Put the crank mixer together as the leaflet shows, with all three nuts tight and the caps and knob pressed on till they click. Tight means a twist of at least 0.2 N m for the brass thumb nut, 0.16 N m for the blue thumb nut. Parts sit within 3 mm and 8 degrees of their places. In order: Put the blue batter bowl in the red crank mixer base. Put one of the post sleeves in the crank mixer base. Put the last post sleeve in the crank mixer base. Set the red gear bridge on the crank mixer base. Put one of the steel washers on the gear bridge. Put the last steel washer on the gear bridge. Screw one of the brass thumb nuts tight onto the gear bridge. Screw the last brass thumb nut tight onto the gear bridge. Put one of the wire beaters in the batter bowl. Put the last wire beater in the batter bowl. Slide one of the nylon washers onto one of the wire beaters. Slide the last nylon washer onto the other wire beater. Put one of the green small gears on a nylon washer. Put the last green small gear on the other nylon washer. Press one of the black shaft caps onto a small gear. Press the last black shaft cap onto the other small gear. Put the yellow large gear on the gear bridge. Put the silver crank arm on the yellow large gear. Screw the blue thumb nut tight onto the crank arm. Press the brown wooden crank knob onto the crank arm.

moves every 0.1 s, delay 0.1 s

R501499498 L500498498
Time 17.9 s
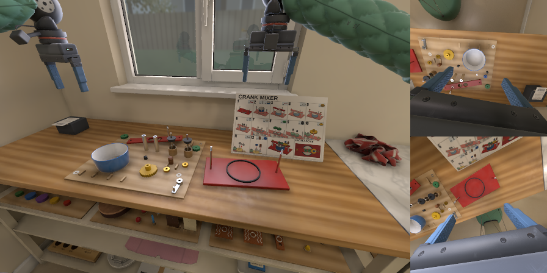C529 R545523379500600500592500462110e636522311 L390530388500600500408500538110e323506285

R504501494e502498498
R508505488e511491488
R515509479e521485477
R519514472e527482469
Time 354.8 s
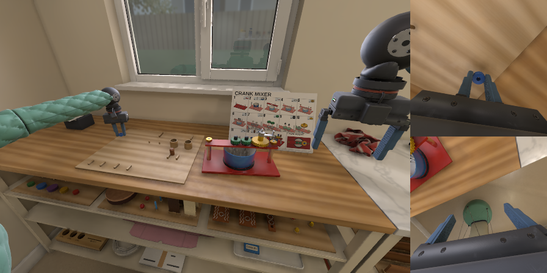C529 R580553329500600500592500462110e677520252 L383607453501600500402500481026e335554335

L511497496501498501500
L522495492501496501500
L534492489500495500500
L541489487500493499500e510494513
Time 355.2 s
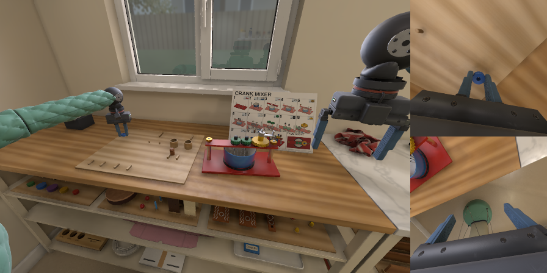C529 R580553329500600500592500462110e677520252 L391605450500600500403500477026e335554336

L548487485500491500500
L552485483500490500500
L556485482500491500500
L556484482499491499500
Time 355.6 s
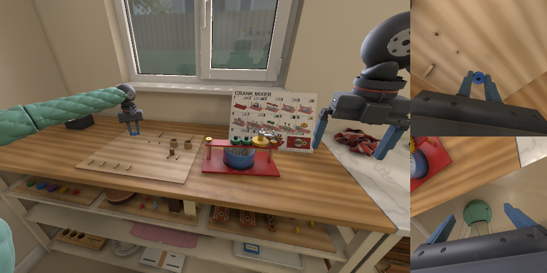C529 R579553329500600500592500462110e677520252 L411600444500600501407500464026e339552340

L556483482499490499500e518490520
L555482483500490500500
L555481482500490500500
L556482482500490500500
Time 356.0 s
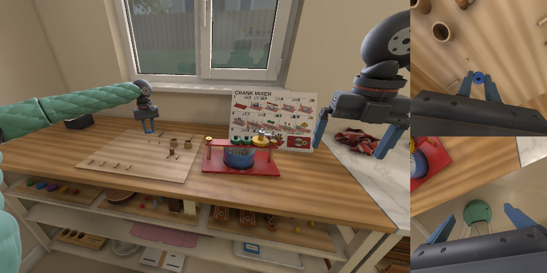C529 R579552329500600500592500462110e677520252 L434593437500600500413500451026e345548347

L554484482500490500500
L554483483500491499500e526489524
L554483483500491499500e529487525
L555482483500490500500e532487526
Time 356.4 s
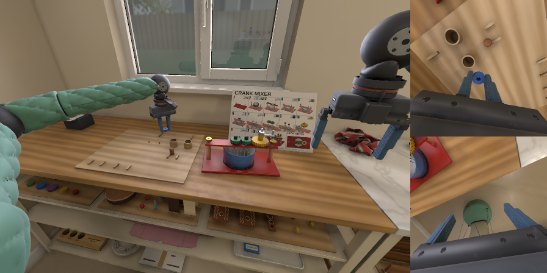C529 R579553329500600500592500462110e677520252 L456588430500600500420500440026e354544355

L556482482500490500500e534488526
L556481482500490500500e536488526
L554482483500490499500e537489525
L554483482500491499500e539488524
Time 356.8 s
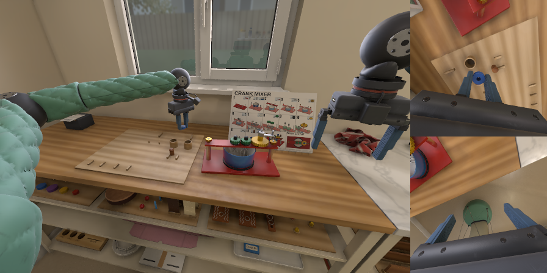C529 R579553329500600500592500462110e676520253 L479581423500600500430500429026e367539364

L555483482500491500500e542487524
L555483482500490500500e544486523
L555483483500490500500e546486522
L556482482500490500500e548486521
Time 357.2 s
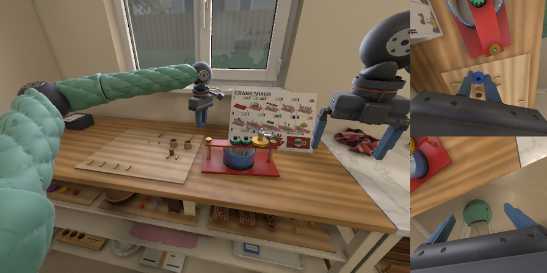C529 R579553329500600500592500462110e676520253 L501575416500600500441500419026e383532373

L555483482500491500500e548488519
L555484482500490499500e550487517
L555485483500490499500e551487515
L554485483500490499500e551487513
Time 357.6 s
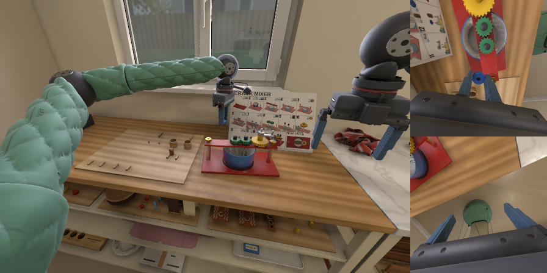C529 R579553329500600500592500462110e676520253 L524568409500600500453500412026e402525379

L554486483501491500500
L552488483501491500500
L546491484500492500500
L539494487500493499500
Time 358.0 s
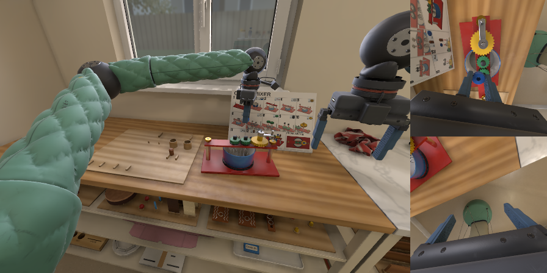C529 R579553329500600500592500462110e676520253 L545564402499600500465500406026e421520382

L528497491500495499500e532498504
L519500494500496499500e522498502
L509500496e514501502
hold
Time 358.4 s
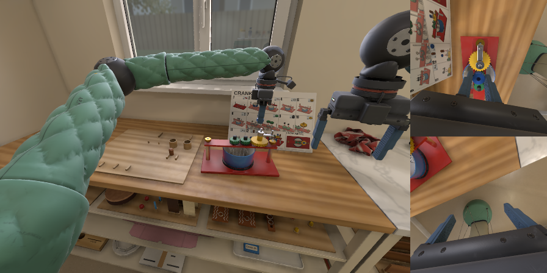C529 R579553329500600500592500462110e675520253 L555564399500600500470500405026e429518382

hold
hold
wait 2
L497499500
hold
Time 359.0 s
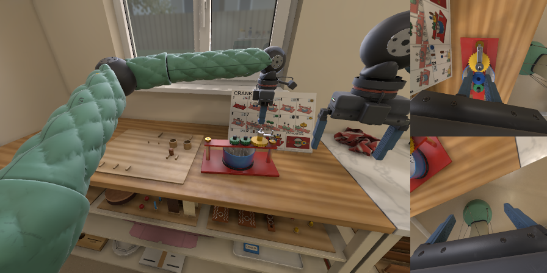C529 R579553329500600500592500462110e676520252 L555564399500600500470500405026e429518382

hold
hold
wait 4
L501505497
L504510496
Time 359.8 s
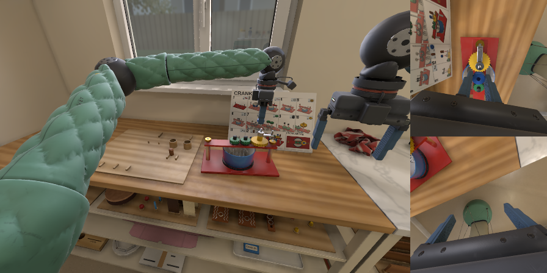C529 R579553329500600500592500462110e676520253 L554564399500600500470500405026e429519383

L504513497500500501500
L502510498
L500505499
L498501499
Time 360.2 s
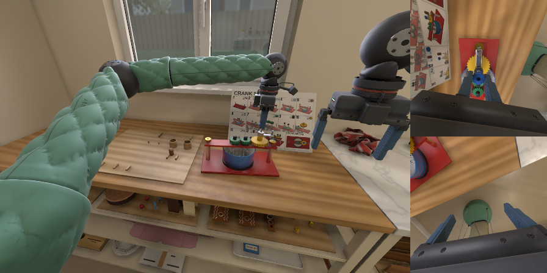C529 R579553329500600500592500462110e675520252 L556570398499600500470500405026e431521383

hold
hold
L499500500
L499502500
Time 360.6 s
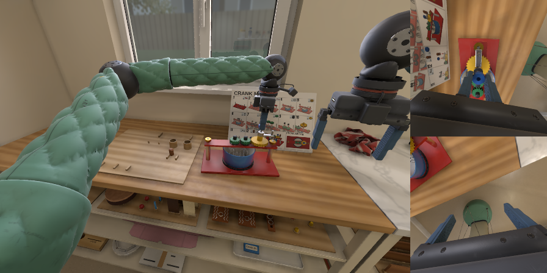C529 R579553329500600500592500462110e676520253 L556570398499600500470500405026e431521383

L499503500
L499503499
L499504499
L499505499
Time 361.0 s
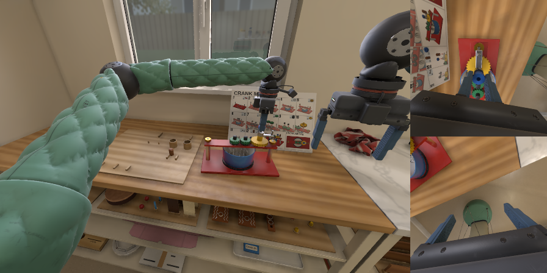C529 R579553329500600500592500462110e676520252 L556572398499600500470500405026e431522384

hold
hold
hold
L499499499500500499490
hold
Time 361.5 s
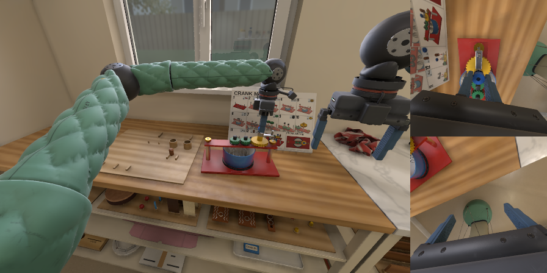C529 R579553329500600500592500462110e676520253 L556573398499600500470500405026e431522384

hold
hold
L499499499500512500500
L499499499500533500500e505509503
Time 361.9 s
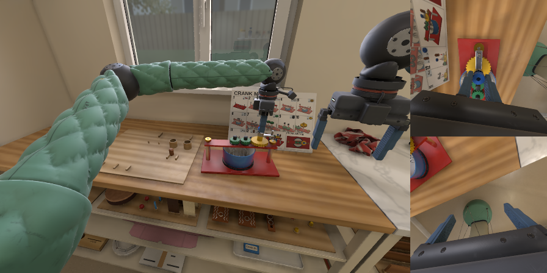C529 R579553329500600500592500462110e676520252 L556573398500600500469500405025e430523384

L499499499500550500500
L499499500500557500500
L499499500500558500500e505515504
L499499500500557500500
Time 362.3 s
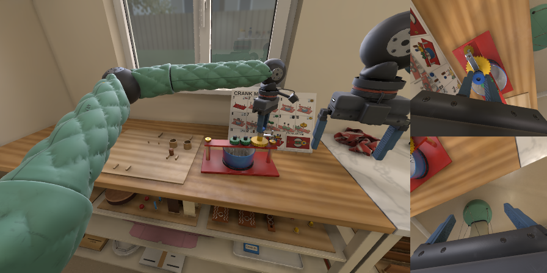C529 R579553329500600500592500462110e676520253 L556573398500600500416500446025e431527385

L499499500500558500500e504512503
L499499500500557500500
L499499500500556500500
L500499500500556500500e505512503
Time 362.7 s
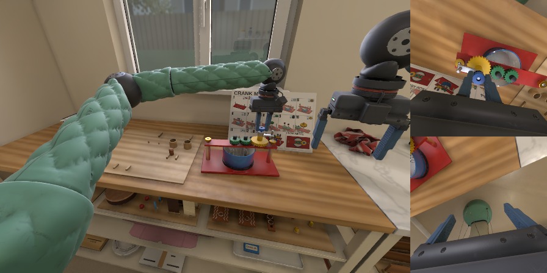C529 R579553329500600500592500462110e676520253 L556573398500600500403500525025e431531386

L500499500500557500500
L500499500500557500500
L500499500500557500500e506513503
L500499500500557500500
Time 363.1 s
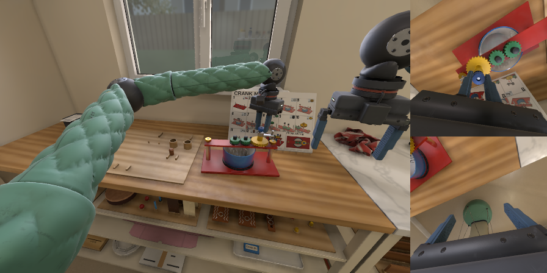C529 R579553329500600500592500462110e676520253 L556573398500600500452500588025e432535387

L500499499500556500500e505510502
L500499499500558500500
L500499499500558500500e505511502
L500499499500556500500
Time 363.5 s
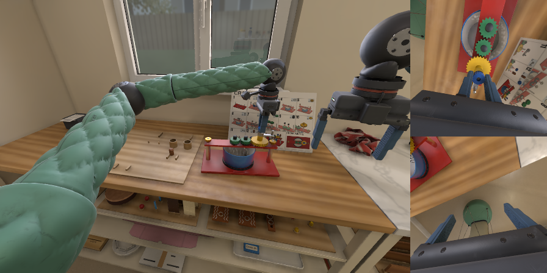C529 R579553329500600500592500462110e676520252 L556573398499600500531500595025e432538387

L500499499500557500500e505510502
L500499499500558500500
L500499499500557500500e506510502
L500499499500556500500
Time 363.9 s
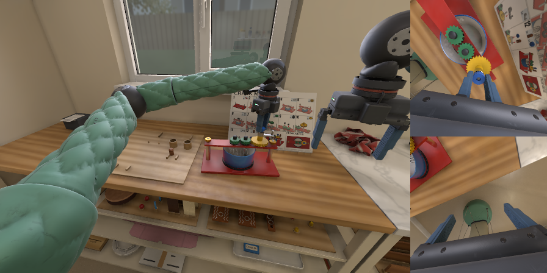C529 R579553329500600500592500462110e676520252 L556573398500600500590500543025e433541388

L500499499500557500500e506510502
L500499499500556500500
L499498499500557500500e505507501
L499498499500558500500
